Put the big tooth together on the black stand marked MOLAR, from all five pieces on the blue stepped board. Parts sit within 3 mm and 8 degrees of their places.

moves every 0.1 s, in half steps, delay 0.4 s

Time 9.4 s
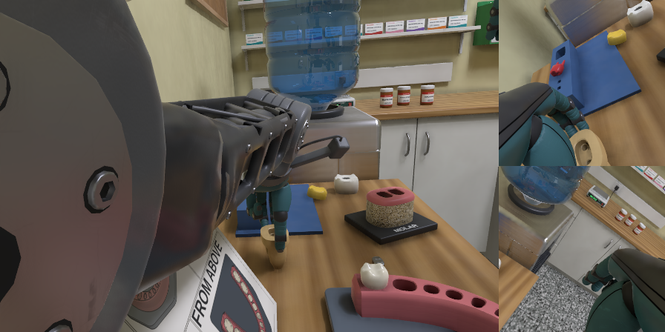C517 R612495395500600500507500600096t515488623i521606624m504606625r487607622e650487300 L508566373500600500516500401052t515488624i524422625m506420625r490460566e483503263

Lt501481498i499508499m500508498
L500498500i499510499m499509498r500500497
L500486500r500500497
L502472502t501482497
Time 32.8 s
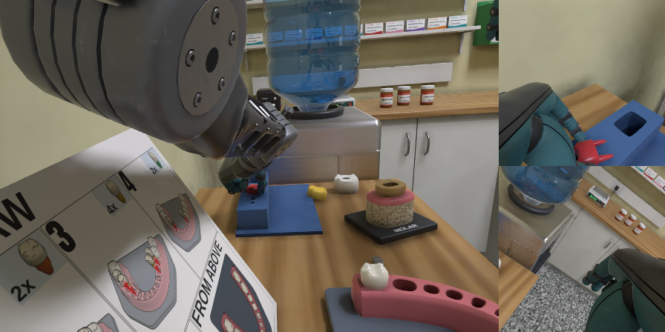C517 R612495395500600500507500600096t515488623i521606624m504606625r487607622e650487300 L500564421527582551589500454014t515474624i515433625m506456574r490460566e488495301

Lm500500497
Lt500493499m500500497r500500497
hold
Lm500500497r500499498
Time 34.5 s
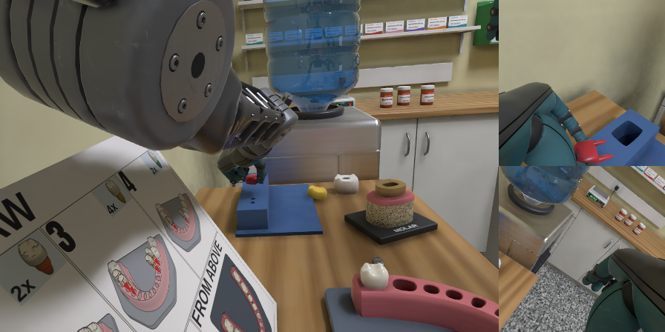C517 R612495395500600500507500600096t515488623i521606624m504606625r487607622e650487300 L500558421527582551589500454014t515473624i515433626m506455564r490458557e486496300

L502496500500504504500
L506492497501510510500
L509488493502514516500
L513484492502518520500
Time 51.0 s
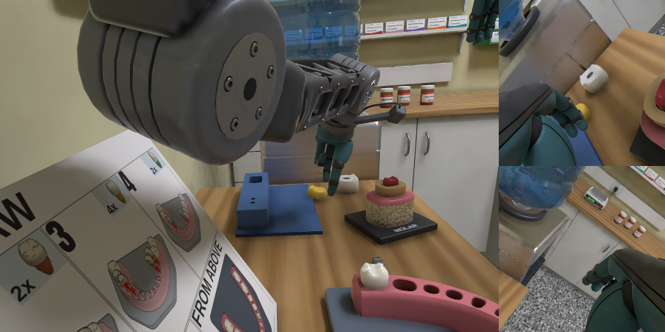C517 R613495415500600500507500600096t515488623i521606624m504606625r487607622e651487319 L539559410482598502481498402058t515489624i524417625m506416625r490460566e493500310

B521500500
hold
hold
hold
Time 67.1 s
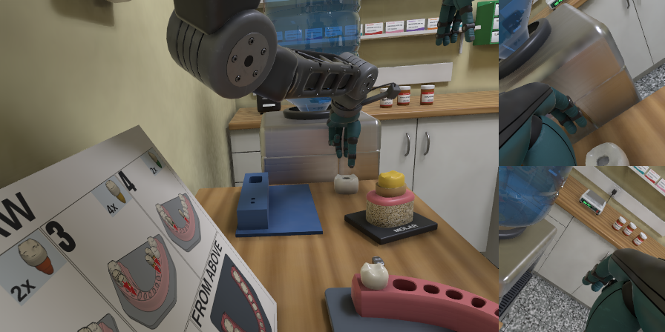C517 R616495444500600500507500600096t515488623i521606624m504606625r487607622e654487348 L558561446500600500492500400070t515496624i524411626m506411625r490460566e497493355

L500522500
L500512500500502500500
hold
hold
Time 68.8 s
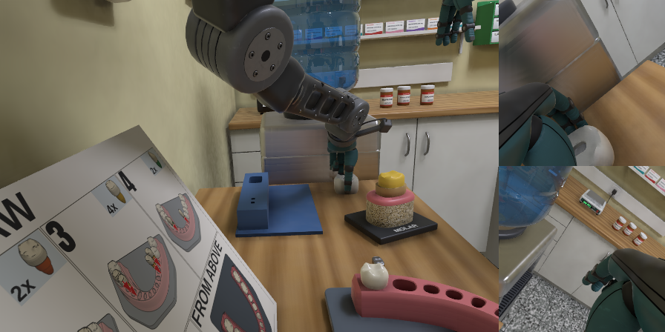C517 R616495444500600500507500600096t515488623i521606624m504606625r487607622e654487348 L558575446500600500483500402051t515486624i524419626m506421626r490460566e500493356

Lt500487499i499503499m500506499r500500497
hold
Li499505500r500500497
Lm500506499r500500497
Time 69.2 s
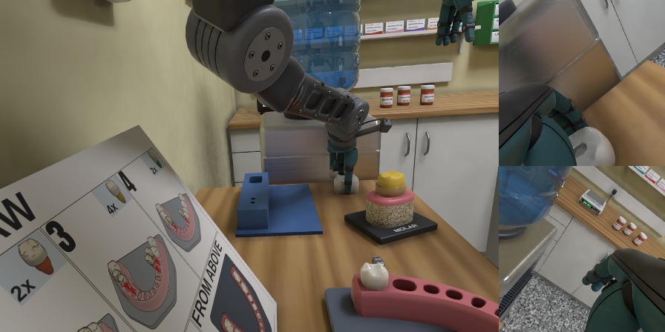C517 R616495444500600500507500600096t515488623i521606624m504606625r487607622e654487348 L558575446500600500483500402049t515487624i524423626m506423626r490460566e500493356

hold
Lr500500497
hold
Li500505499r500499497
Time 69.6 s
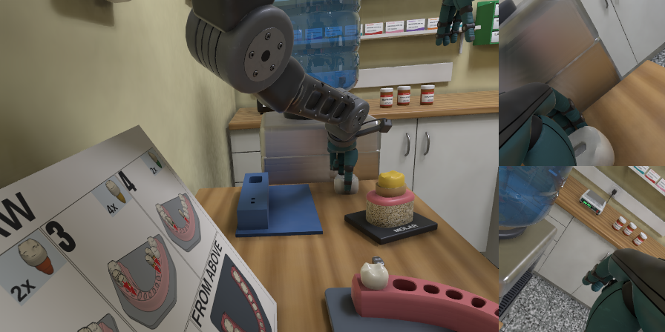C517 R616495444500600500507500600096t515488623i521606624m504606625r487607622e654487348 L558575446500600500483500402047t515485624i523423625m506423625r490460563e500493356

hold
hold
Lm500506498r500499498
hold
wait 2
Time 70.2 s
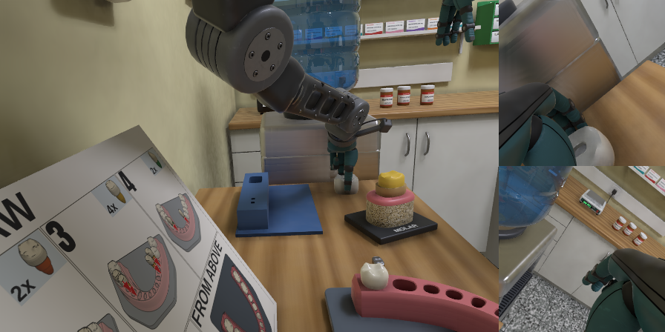C517 R616495444500600500507500600096t515488623i521606624m504606625r487607622e654487348 L558575446500600500483500402047t515485625i524423625m506424626r490459558e500493356

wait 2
L500498500
L500494500
L502490500
L502488502
L500482500
L500474498e480498500
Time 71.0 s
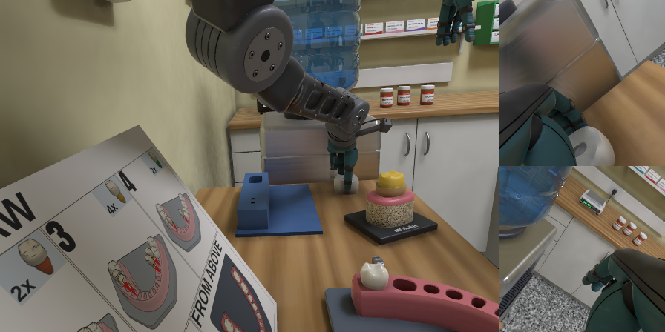C517 R616495444500600500507500600096t515488623i521606624m504606625r487607622e654487348 L558574446500600500483500402047t515485625i524424625m506424625r490458556e500493356

L501462494t502489499r500499500
L501452490500498500500
L502446482500496498500
L501444474500492500500
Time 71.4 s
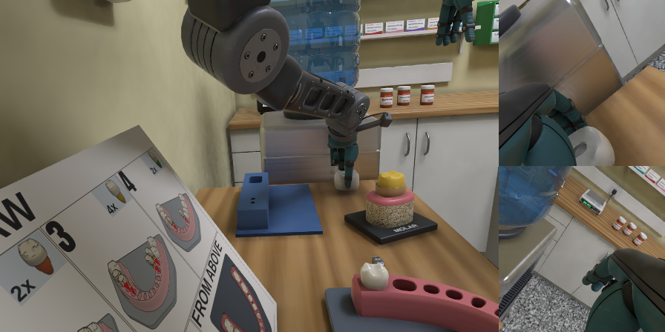C517 R616495444500600500507500600096t515488623i521606624m504606625r487607622e654487348 L558570446500600500483500402047t515485625i524424625m506424625r490458556e498493356

L504446465500490500500
L507450459500488500500
L506456451498484500500
L506462447498482500500t499489498
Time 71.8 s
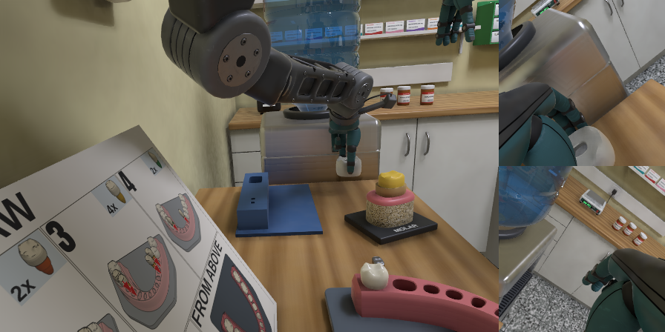C517 R616495444500600500507500600096t515488623i521606624m504606625r487607622e654487349 L558559442500600500486500401047t516485625i524424625m506424625r490457556e492494353

L506468445500480502500e497512472
L508472443500480502500
L508474443500480500500
L509478441498480500500
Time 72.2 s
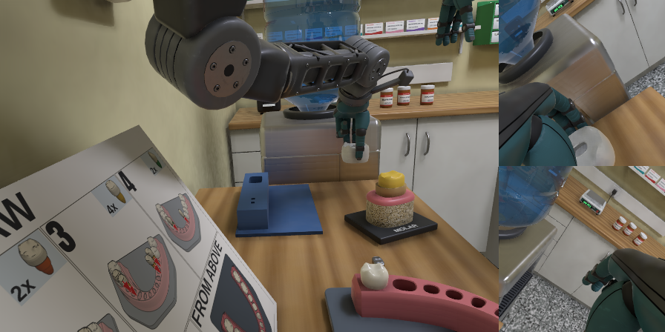C517 R616495444500600500507500600096t515488623i521606624m504606625r487607622e654487349 L560550434501600500495500400047t516485625i524424625m506424625r490457556e490496348

L511482438498480500500
L515486436500480500500
L513494434500480502500
L511500436498480502500e514510468
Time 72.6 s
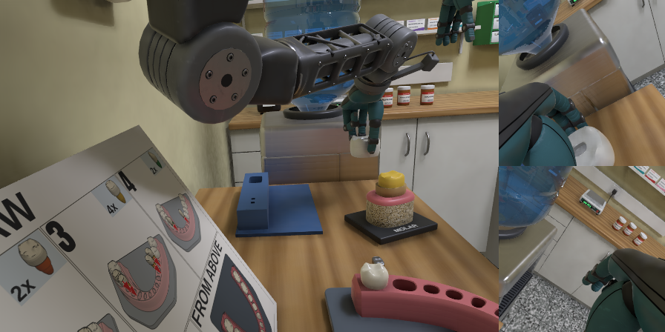C517 R616495444500600500507500600096t515488623i521606624m504606625r487607622e654487349 L561543419500600500513500401047t515485624i524424625m506424625r490457556e491500339

L510508445498486500500
L509514457500490500500
L507516469
L504514481
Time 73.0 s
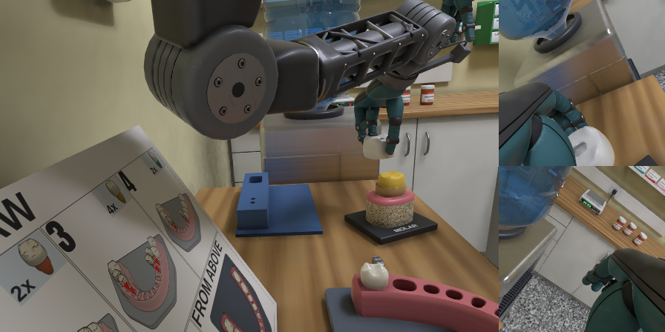C517 R616495444500600500507500600096t515488623i521606624m504606625r487607622e654487349 L563542407500600500526500403047t515485624i524424625m506424625r490457556e493502333

L499510492
hold
hold
hold
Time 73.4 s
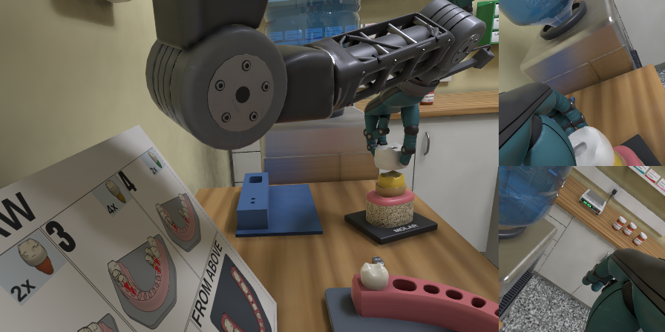C517 R616495444500600500507500600096t515488623i521606624m504606625r487607622e654487349 L565544398500600500532500405047t515485624i524424625m506424625r490457556e495503327

L500500502
L502502504
L502504504t501489499
L502504502
L500506500
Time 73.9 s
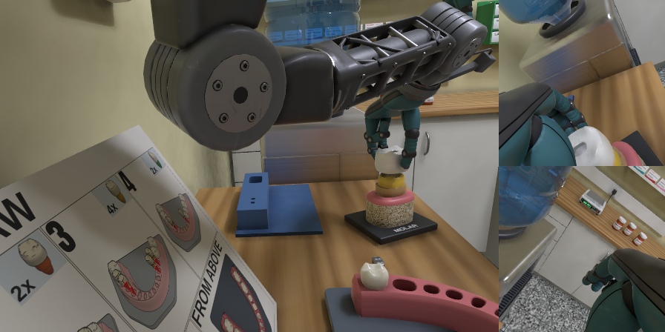C517 R616495444500600500507500600096t515488623i521606624m504606625r487607622e654487349 L565545398500600500532500405047t515485624i524424625m506424625r490457556e494503326

L500506500
L500506500
L500506500
L500508500
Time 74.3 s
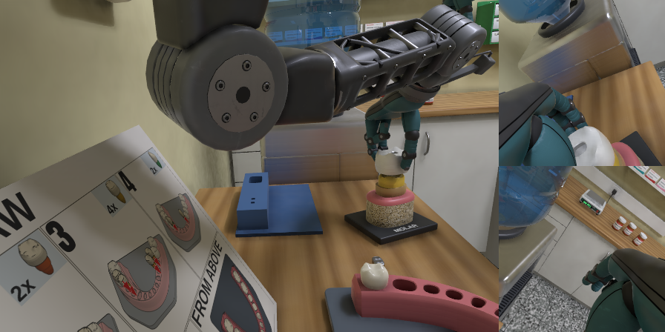C517 R616495444500600500507500600096t515488623i521606624m504606625r487607622e654487349 L565546398500600500532500405047t516485624i524424625m506424625r490457556e495503327

L498508500
L498506500
L500508500
L500508500
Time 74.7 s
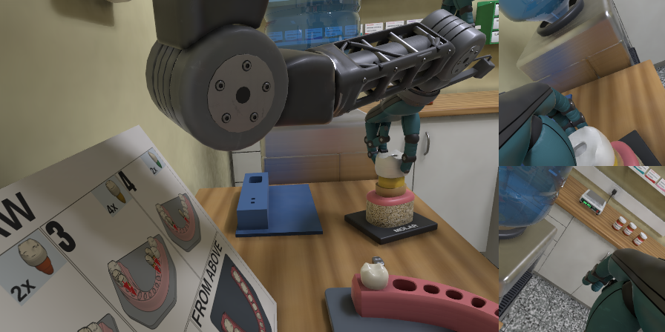C517 R616495444500600500507500600096t515488623i521606624m504606625r487607622e654487349 L565548398500600500532500405047t516485624i524424625m506424625r490457556e495503326

L502508500
L500508500
L502508500
L500508500
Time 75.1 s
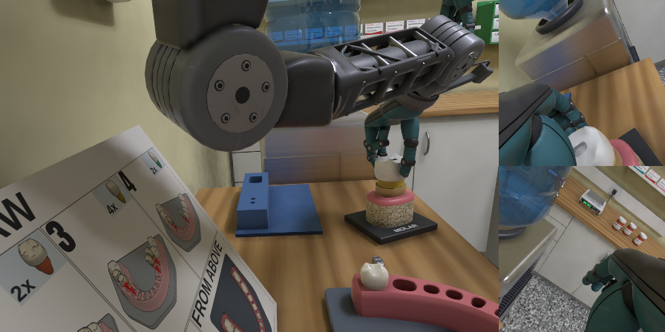C517 R616495444500600500507500600096t515488623i521606624m504606625r487607622e654487349 L565550398500600500532500405047t516485624i524424625m506424625r490457556e495503326

L500506500
L500504500
L500504500
L500504500
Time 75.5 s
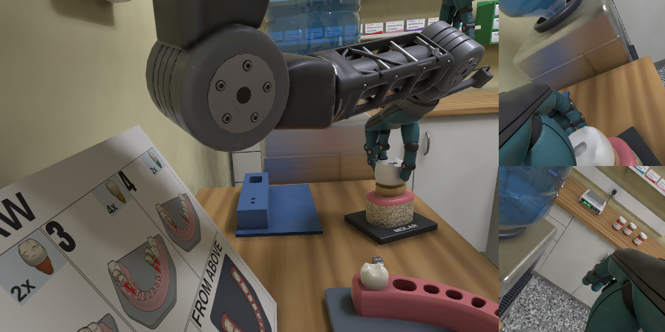C517 R616495444500600500507500600096t515488623i521606624m504606625r487607622e654487349 L565551398500600500532500405047t516485624i524424625m506424625r490457556e495503326

L500504500
L500504500
L500504500
L500506500
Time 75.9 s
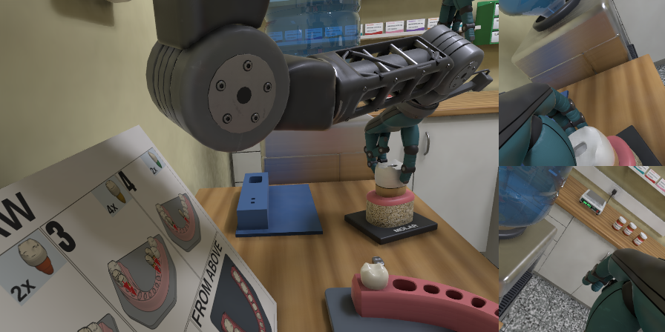C517 R616495444500600500507500600096t515488623i521606624m504606625r487607622e654487349 L565552398500600500532500405047t516485624i524424625m506424625r490457556e495503326

L500500500
hold
hold
L500500500
hold
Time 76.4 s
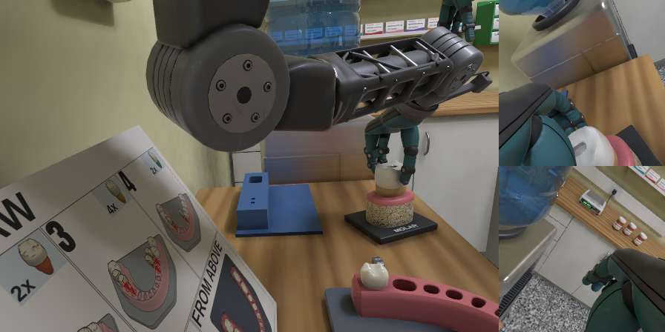C517 R616495444500600500507500600096t515488623i521606624m504606625r487607622e654487349 L565553398500600500532500405047t515486624i524424625m506424625r490457556e495503326

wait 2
Lt501492500i500503500m500504500
Lt500497500i500501500m500501500
Lt500501500i500499500m500499500
Lt500503500i500497500m500497500
Lt500505500i500495500m500495500
Lt500512500i500487500m500487500r500502504
Lt500509500r500501505
Lt500505500i500493500r500501505
Lr500501506
hold
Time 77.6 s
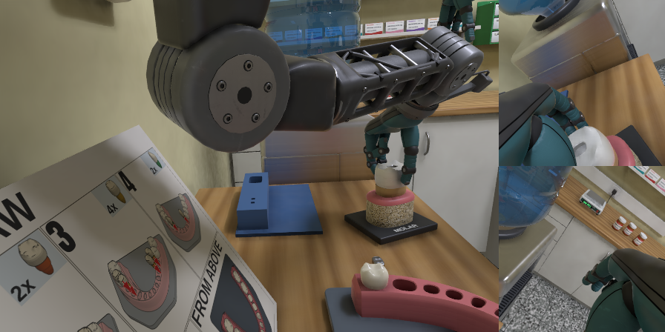C517 R616495444500600500507500600096t515488623i521606624m504606625r487607622e654487349 L565553398500600500532500405053t515489624i524421625m506421625r490457556e495503326

Lr500501504
L498498498
hold
L500498500
